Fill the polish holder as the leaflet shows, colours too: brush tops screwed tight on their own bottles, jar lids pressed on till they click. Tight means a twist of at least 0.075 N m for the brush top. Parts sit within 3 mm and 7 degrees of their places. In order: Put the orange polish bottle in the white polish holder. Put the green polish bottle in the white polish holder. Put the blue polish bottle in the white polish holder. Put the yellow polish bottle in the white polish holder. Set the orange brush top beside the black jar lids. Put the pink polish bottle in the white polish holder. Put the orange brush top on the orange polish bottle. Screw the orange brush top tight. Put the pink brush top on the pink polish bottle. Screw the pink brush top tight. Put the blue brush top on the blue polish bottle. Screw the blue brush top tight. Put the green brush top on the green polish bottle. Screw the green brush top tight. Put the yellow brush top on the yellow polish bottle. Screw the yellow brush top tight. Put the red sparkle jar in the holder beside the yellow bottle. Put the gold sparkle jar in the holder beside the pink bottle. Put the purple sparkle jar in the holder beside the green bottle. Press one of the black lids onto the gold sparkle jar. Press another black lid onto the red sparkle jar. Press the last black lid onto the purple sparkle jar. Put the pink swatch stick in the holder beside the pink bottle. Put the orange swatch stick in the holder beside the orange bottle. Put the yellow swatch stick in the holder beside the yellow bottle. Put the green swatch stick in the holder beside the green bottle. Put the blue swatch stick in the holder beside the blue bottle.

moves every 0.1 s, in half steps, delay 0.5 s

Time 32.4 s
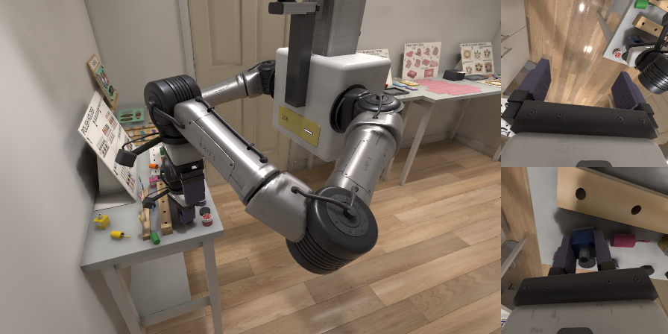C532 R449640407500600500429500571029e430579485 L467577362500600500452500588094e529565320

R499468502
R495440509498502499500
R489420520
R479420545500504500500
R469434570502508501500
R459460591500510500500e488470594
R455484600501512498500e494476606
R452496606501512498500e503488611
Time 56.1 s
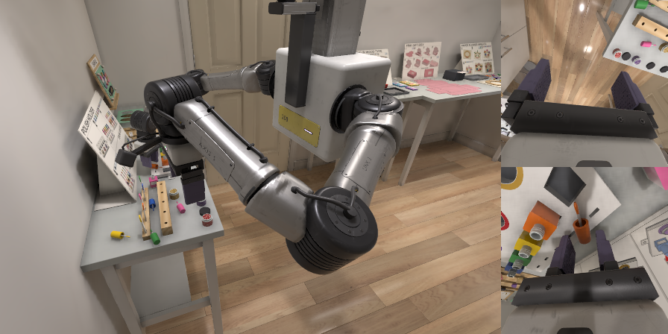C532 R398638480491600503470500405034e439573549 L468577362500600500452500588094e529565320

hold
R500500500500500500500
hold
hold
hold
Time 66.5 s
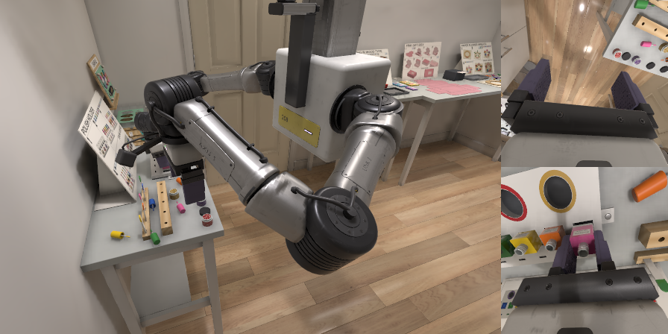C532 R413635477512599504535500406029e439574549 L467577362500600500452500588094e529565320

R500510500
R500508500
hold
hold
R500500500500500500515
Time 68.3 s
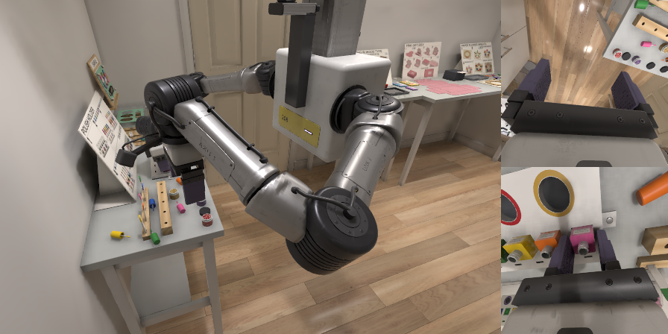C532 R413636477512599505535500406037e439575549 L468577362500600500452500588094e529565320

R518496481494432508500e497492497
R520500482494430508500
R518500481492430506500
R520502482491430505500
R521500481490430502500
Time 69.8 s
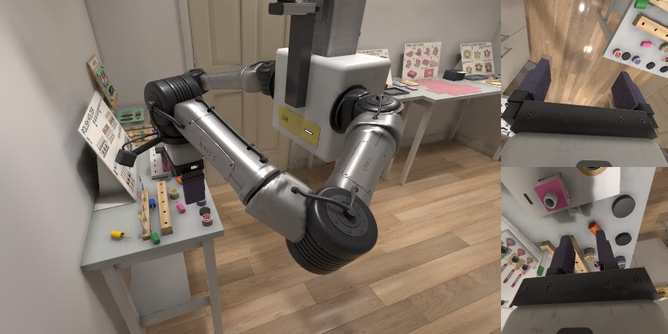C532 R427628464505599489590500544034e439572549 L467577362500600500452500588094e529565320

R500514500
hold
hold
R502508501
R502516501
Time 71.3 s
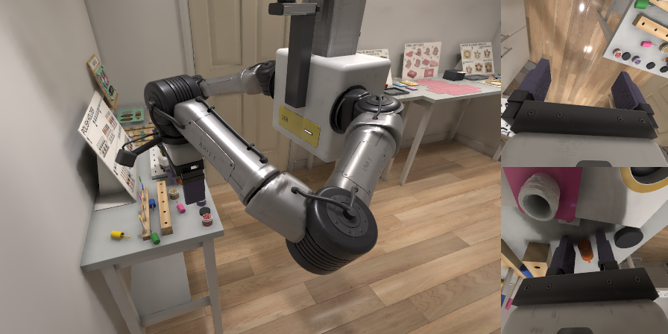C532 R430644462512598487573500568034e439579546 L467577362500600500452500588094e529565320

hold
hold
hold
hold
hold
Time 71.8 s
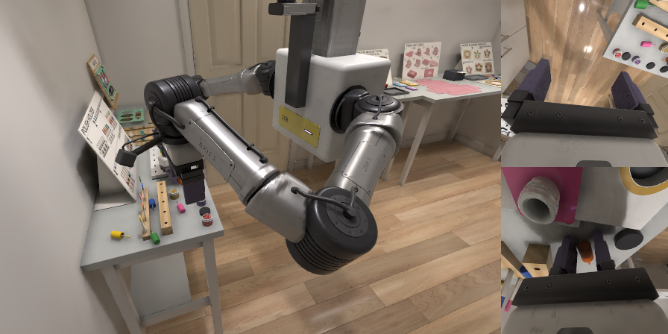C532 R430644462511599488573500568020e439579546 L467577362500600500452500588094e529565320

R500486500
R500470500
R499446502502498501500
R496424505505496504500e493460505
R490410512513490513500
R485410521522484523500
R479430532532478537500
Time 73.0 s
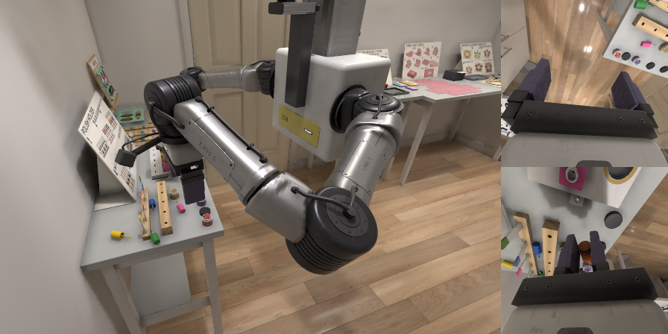C532 R427620467495600503565501576019e436568546 L467577362500600500452500588094e529565320

R468494536527470561500
R469492534522470562500
R472490534518468564500
R473490533515468564500e521506535
R476494529512470561500e522508533
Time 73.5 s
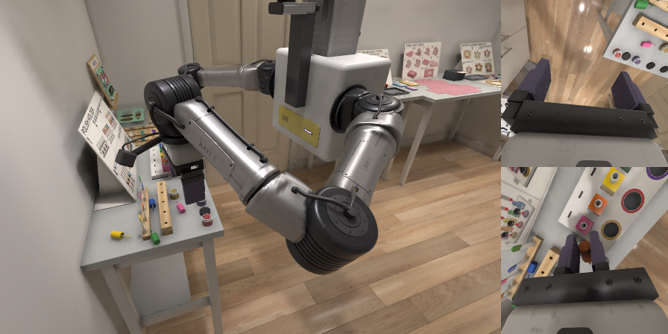C532 R418616478439576525538500592019e436566546 L467577362500600500452500588094e529565320

R480498525507474555500e521512528
R486504517503482541500e513510519
R492510509501488524500
R496506502500494510500
hold
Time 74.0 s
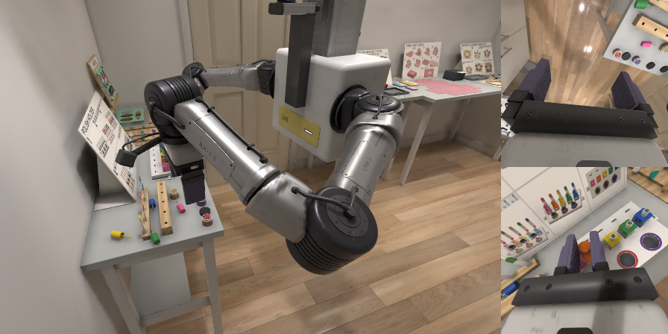C532 R411614487405528511512500599019e441568554 L467577362500600500452500588094e529565320

hold
hold
R500502500
R497508500
R497512500e503512500
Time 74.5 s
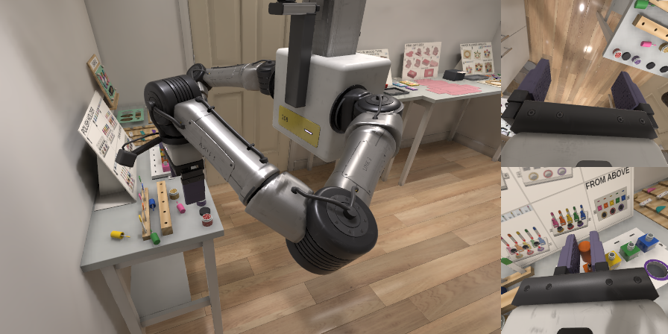C532 R409616489401513504504500600018e443570557 L467577362500600500452500588094e529565320

R498512499e503514500
R500512500e503512500
R500510500
R500510500
R500512500
R500512500
R500512500
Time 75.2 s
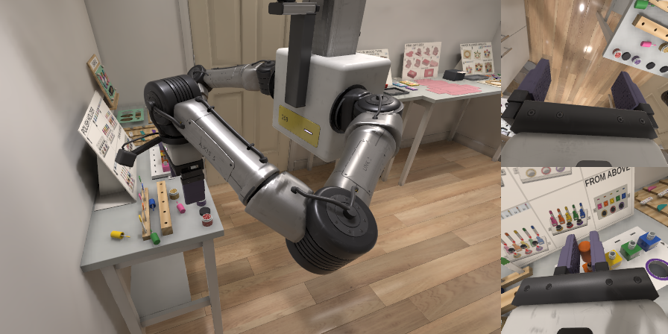C532 R409618488401513504504500600018e443572557 L468577362500600500452500588094e529565320

R500512500
R500512500
R500512500
R500512500
R500512500
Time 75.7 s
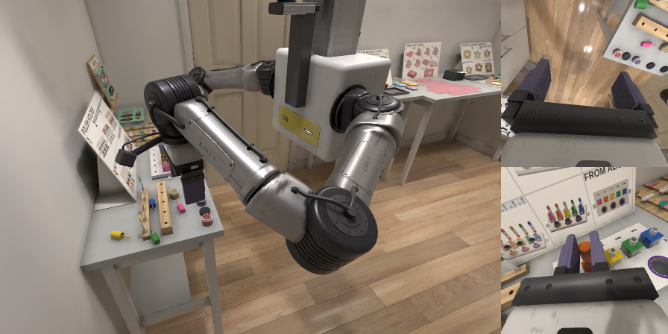C532 R409621489401513504504500600018e443573556 L467577362500600500452500588094e529565320

R500500500
hold
hold
hold
hold
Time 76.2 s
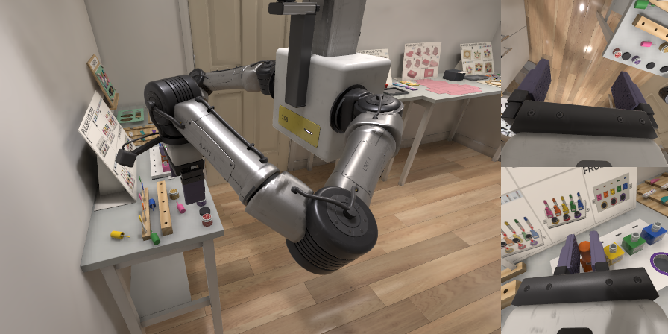C532 R409624489401512504504500600018e443575555 L467577362500600500452500588094e529565320

hold
hold
hold
R498498499
R498502499
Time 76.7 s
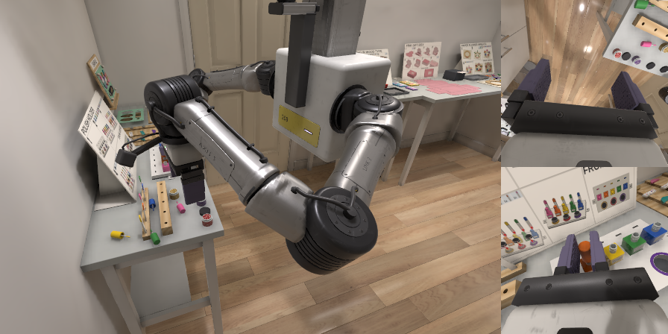C532 R409624489401513504504500600018e443575555 L467577362500600500452500588094e529565320

R500506500
R500510500
R500516500
R502500501
hold
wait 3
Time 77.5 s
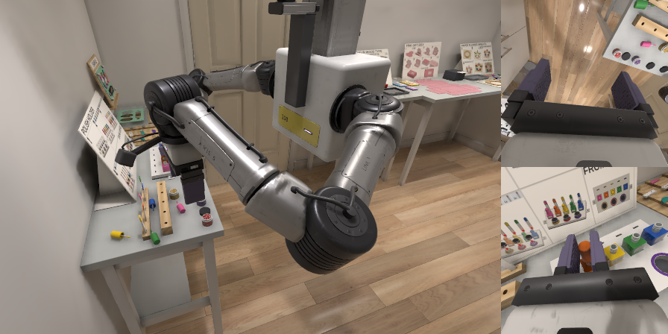C532 R408624489401512504504500600019e443575555 L467577362500600500452500588094e529565320

hold
R501498498
R501496498502500501500
R501496498
R503502500
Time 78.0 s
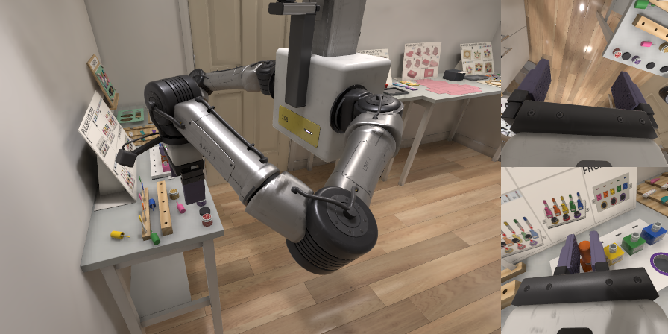C532 R409624489401513504504500600018e443575555 L467577362500600500452500588094e529565320

R503508500
R502512501
R500512500500500500500
R500510500
R500508500
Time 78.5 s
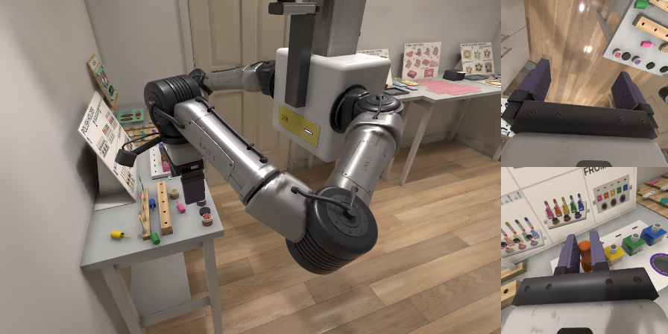C532 R409623488401512504504500600018e443575555 L467577362500600500452500588094e529565320

R500506500
hold
hold
R500500500500500500500
hold
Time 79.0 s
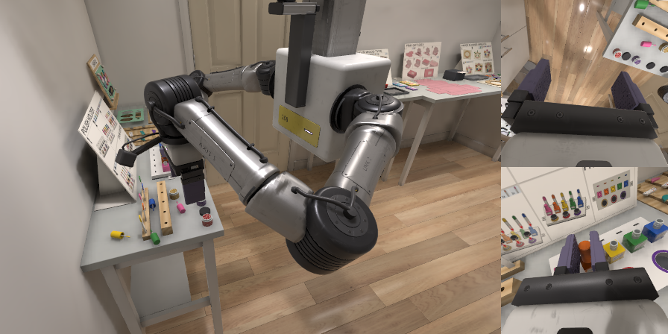C532 R409626488401512504504500600019e443576554 L467577362500600500452500588094e529565320

hold
hold
R500500500500500500515
R500500500500500500509
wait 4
R500502500499500494500
R500506500498500477500
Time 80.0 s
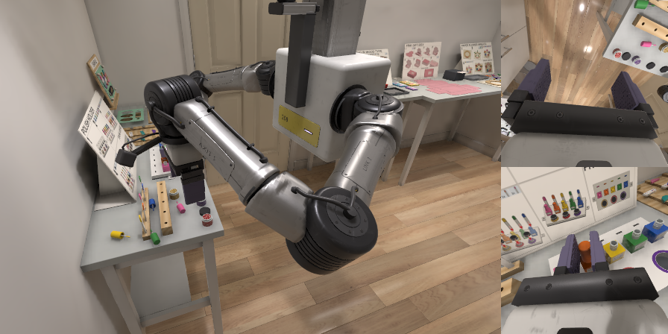C532 R409626488401511504504500600028e442576554 L467577362500600500452500588094e529565320

R497510500500500459500
R496512502500500440500
R497514500499498429500
R500514500498498423500
R502512501498500421500
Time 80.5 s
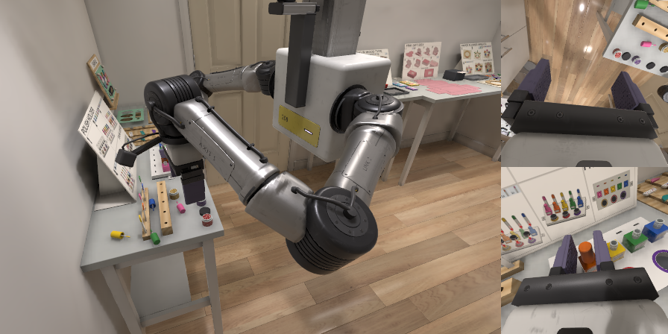C532 R409626488402518504504500600027e443575555 L468577362500600500452500588094e529565320

R504510501498500421500
R506508499498500421500e496464499
R507508501498500421500e489470488
R508504499497500425500e487484484
R508502499497500438500
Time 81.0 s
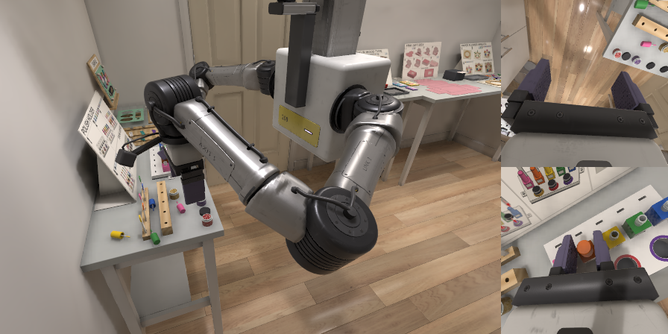C532 R408630489426567503503499600027e446565562 L468577362500600500452500588094e529565320

R507500498498500455484
R504500498499500476500
hold
R502502501501500498500
hold
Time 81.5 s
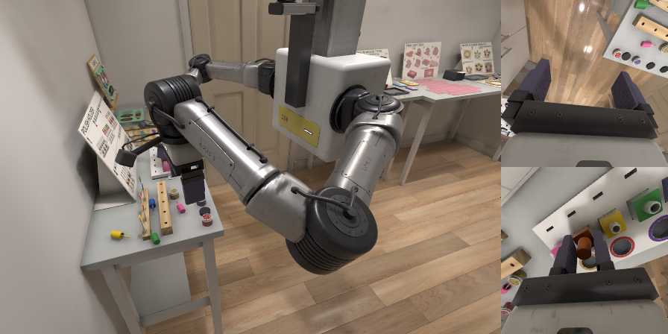C532 R410631489484599500503500600027e444560560 L467577362500600500452500588094e529565320

hold
R502502501500506500500
R502502501500526500500
R502502501500548500500
R500502500501570498500
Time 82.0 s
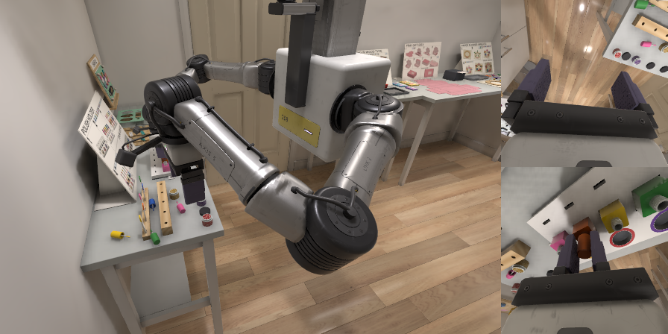C532 R410631488500600500502500600020e443560559 L467577362500600500452500588094e529565320

R500502500501588498500
R500502500500604500500e500500500
R502502501500610500500
R501502498500614500500
R501502498500614500500e498498499
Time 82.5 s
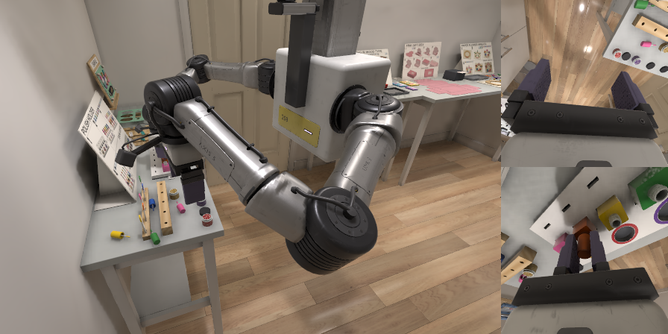C532 R410631488500600500526500596019e443560559 L467577362500600500452500588094e529565320

R501502498500614500500
R500502497500614500500
R500502497500614500500
R500502497499614502500
R498502499497614500500e500498500
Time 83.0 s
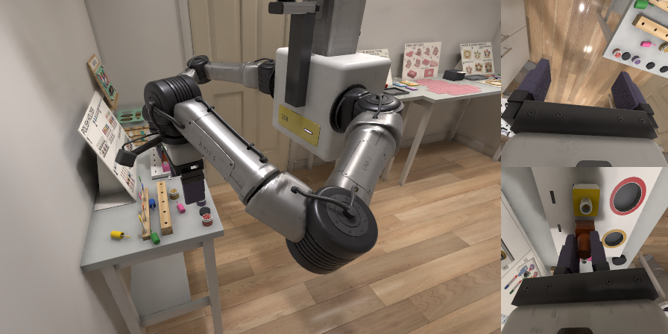C532 R410631489500600500597500523019e443561559 L467577362500600500452500588094e529565320

R500502500497614500500
R498502499500614500500
R498502499500616500500
R498502499499616502500
R497502500499614502500
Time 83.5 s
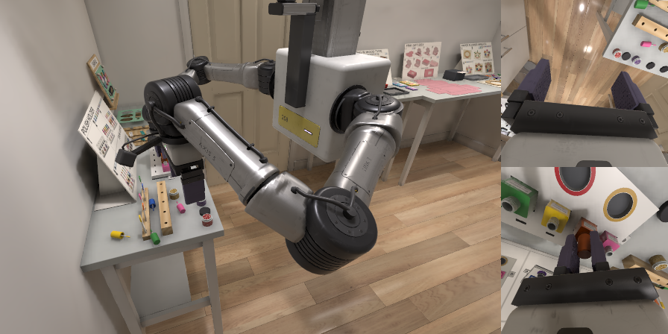C532 R410631489500600501577501436019e443561559 L467577362500600500452500588094e529565320

R497502500499614502500e500498500
R497502500502614501500
R497502500502614501500
R499502502500612503500
R499502502499606502500
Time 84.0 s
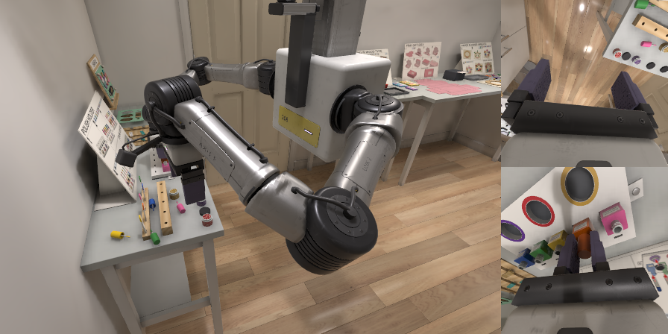C532 R411631488500600500484500401019e444563559 L468577362500600500452500588094e529565320

R499502502499594502500e500496500
R499502502500574500500
R499502502502554501500
R499502502500528500500
hold
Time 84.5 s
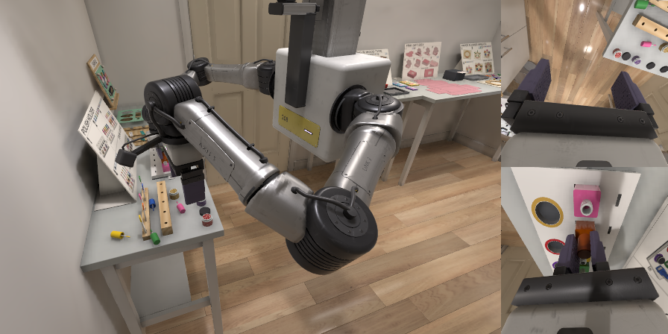C532 R410631488500600500404500471019e444563560 L467577362500600500452500588094e529565320

hold
R502502501502500501515
R500502503502500501506
hold
hold
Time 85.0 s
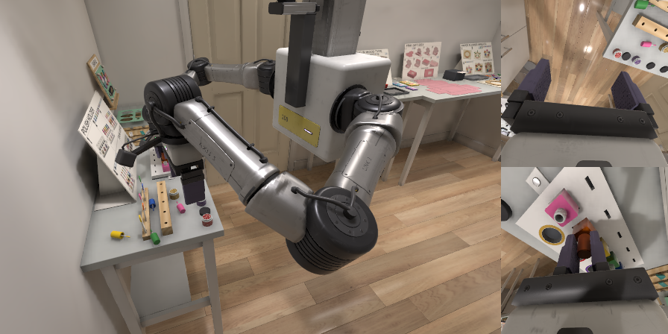C532 R410632488500600500401500512019e444563559 L467577362500600500452500588094e529565320

hold
R500500500
hold
R500500497500484500500
R500500500500460500500
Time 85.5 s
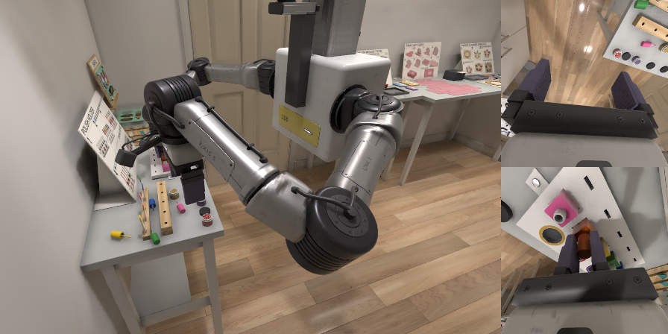C532 R410632488500600500401500512023e444563560 L467577362500600500452500588094e529565320

R500500500500436500500
R500500500500416500500
R500500500500400500500
R500500500500392500500e498494499
R500500500501386498500
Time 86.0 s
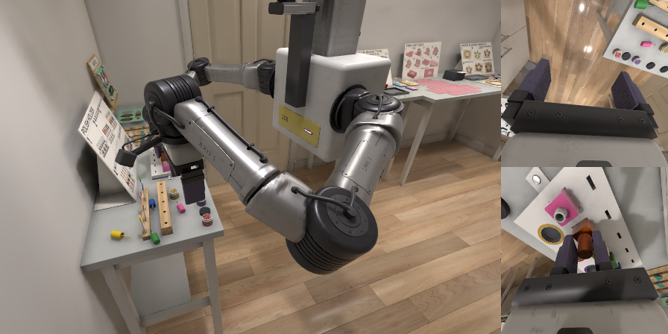C532 R410632488500600500400500499025e444563559 L467577362500600500452500588094e529565320

R500498500501384498500
R500500500500384500500
R500500500500384500500e498492499
R500500500500382500500
R500500500500382500500
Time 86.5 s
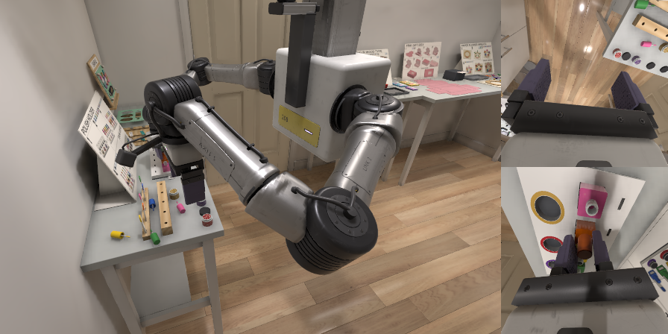C532 R410632488500600501447500415025e444562559 L467577362500600500452500588094e529565320

R500502500500384500500
R500500500500384500500
R499498502500384500500e498492499
R499500502500384500500
R500500500500384500500
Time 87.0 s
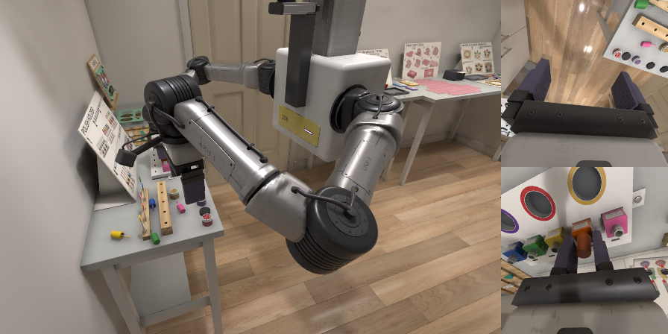C532 R410632488500600500539500408025e444562559 L467577362500600500452500588094e529565320

R501500498503384500500
R500500500502382501500
R500500500500382500500e498492499
R500500500500384500500
R500498500500384500500
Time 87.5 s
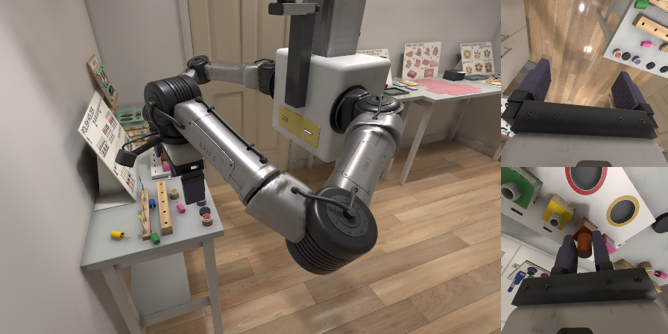C532 R410632489500600500599500488025e444561559 L467577362500600500452500588094e529565320

R500500500501384498500
R500500500501384498500
R500500500500388500500e498492499
R500500500500398500500
R500500500500414500500
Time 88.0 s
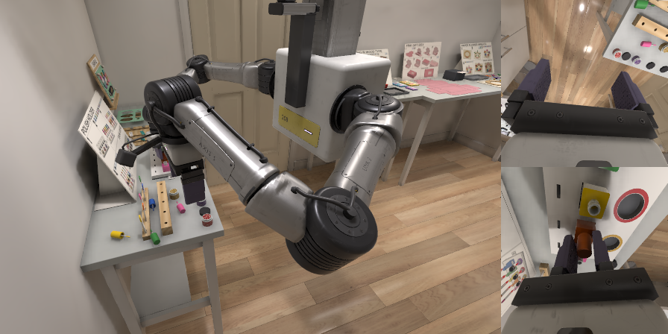C532 R410632488499600500559500581025e443560559 L467577362500600500452500588094e529565320

R500502500500432500486
R500500500500456500500
hold
hold
hold
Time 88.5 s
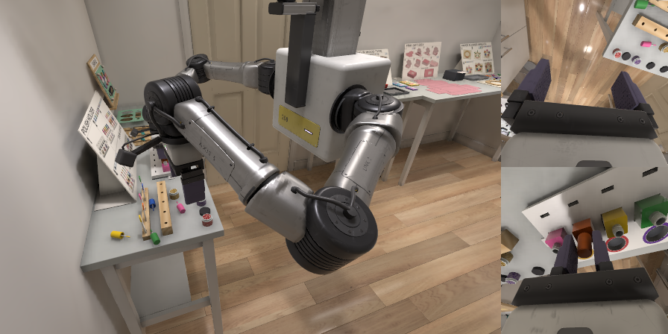C532 R410632489500600500468499595025e443560559 L467577362500600500452500588094e529565320

hold
hold
R500500500500516500492
R500500500500538500500
R500500500500564500500
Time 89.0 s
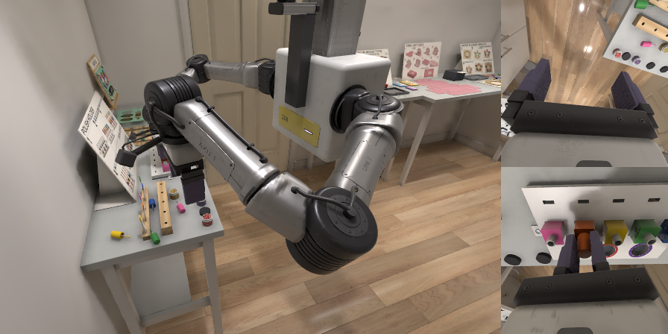C532 R410632489500600500451499587019e443560559 L467577362500600500452500588094e529565320

R499500502500584500500e500500500
R499500502499600502500
R499500502499610502500
R500500500500614500500e500500500
R500500500500616500500
R500500500500616500500
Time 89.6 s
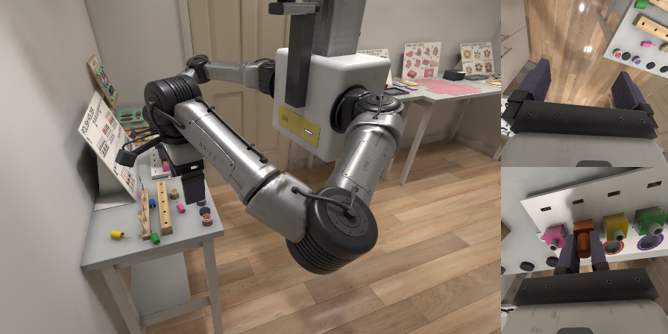C532 R410632489500600500482500598019e443560559 L468577362500600500452500588094e529565320

R499502502500618500500
R499500502500618500500e500502500
R499500502500616500500
R499500502500616500500
R499500502500616500500e500500500
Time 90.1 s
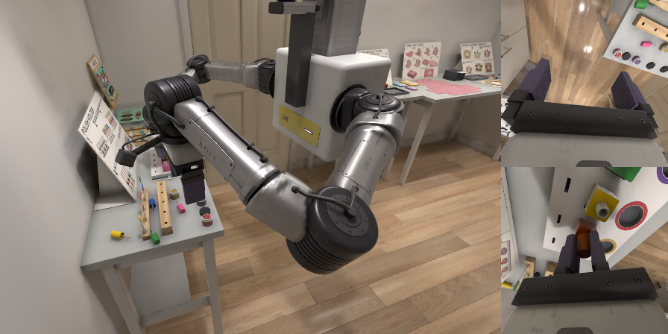C532 R410632489500600500580500559019e444561559 L467577362500600500452500588094e529565320

R500500500500618500500
R500500500500618500500
R500500500500616500500e498498499
R500500500500616500500
R500500500500616500500
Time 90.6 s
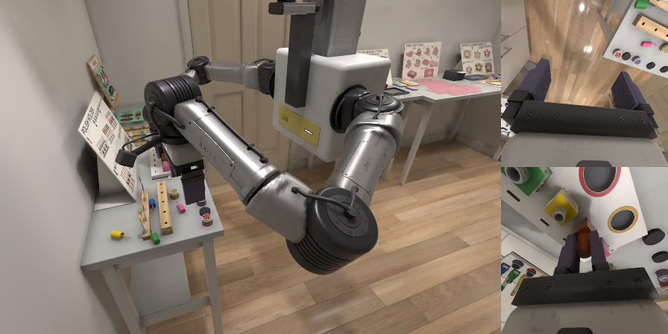C532 R410632489500600500595500468019e444562559 L468577362500600500452500588094e529565320

R499500502500618500500
R499500502500618500500
R500500500500616500500e500500500
R500500500500616500500
R500500500500616500500
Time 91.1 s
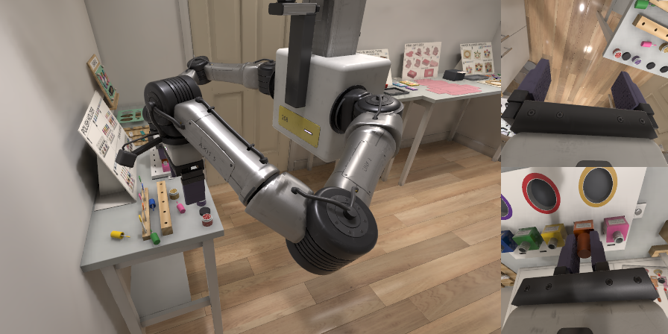C532 R410632489500600500519500402019e444562559 L468577362500600500452500588094e529565320

R500500500500612500500
R500500500500604500500e500500500
R499500502500588500500
R500500500500572500500
R500500500500546500500
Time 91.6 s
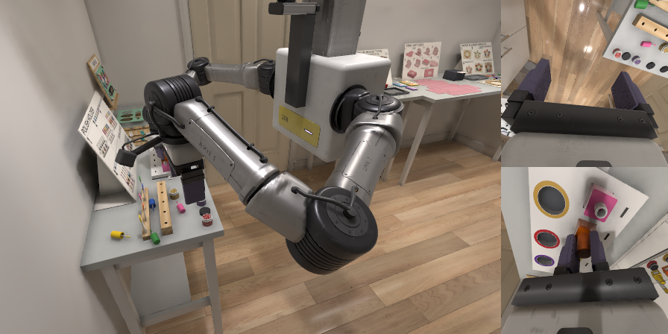C532 R410632489500600500417500444019e444563559 L467577362500600500452500588094e529565320

R500500497500520500500
R500500497
hold
R500500497499502502515
R500500497499502502509
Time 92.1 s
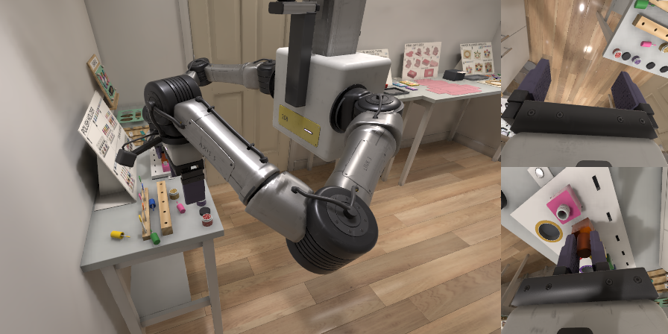C532 R410632489500600500400500508019e444564560 L467577362500600500452500588094e529565320

hold
hold
hold
R499490502
R500476500
R500454500
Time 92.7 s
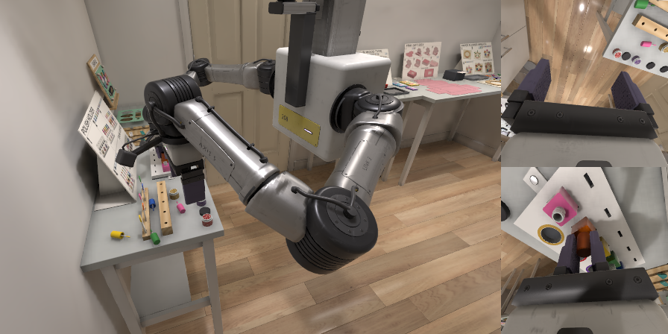C532 R410632489500600500401500512024e444564560 L467577362500600500452500588094e529565320

R500434500
R500434500
R500450500
R500474500
R500490500
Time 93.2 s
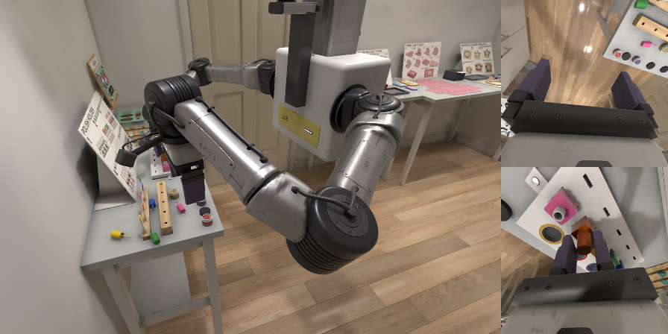C532 R410629489499600500401499513028e445562561 L467577362500600500452500588094e529565320

hold
hold
hold
B494501500
B480503500
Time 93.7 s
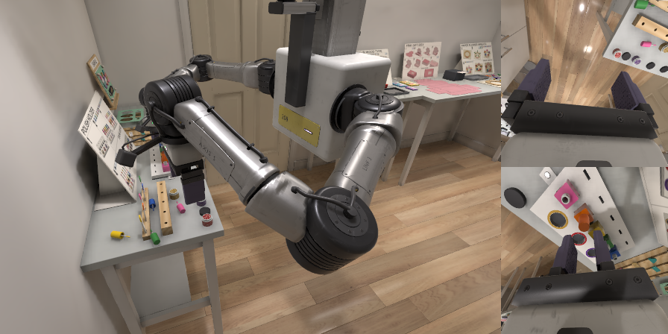C532 R410616489499600500401499512028e445559562 L467577362500600500452500588094e529565320

B465506500
B454507500
R509504502 B452507500
B459506500
B474504500
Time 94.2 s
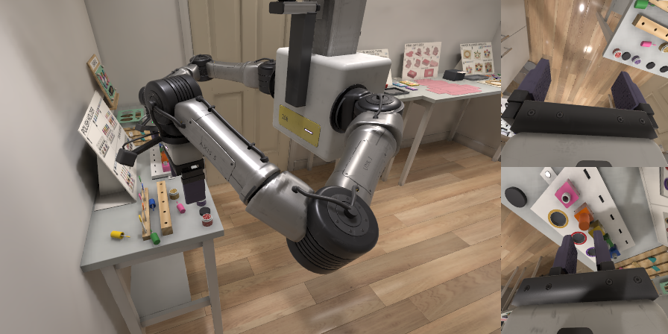C532 R412616489499600500401499513028e448559563 L469576363500600500452500588094e532565322

hold
hold
hold
hold
hold
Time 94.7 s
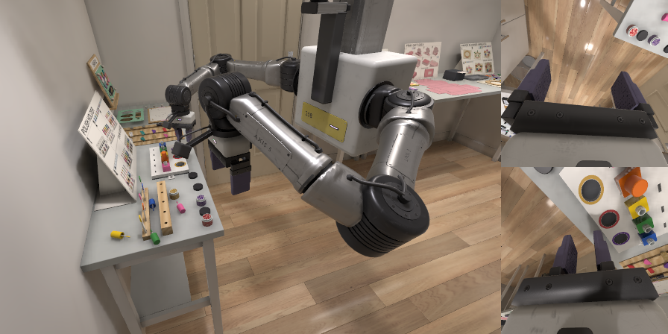C532 R435617497500600500401500513028e469559570 L492577371500600500452500588094e552565329

hold
hold
hold
hold
R503504487500496500506
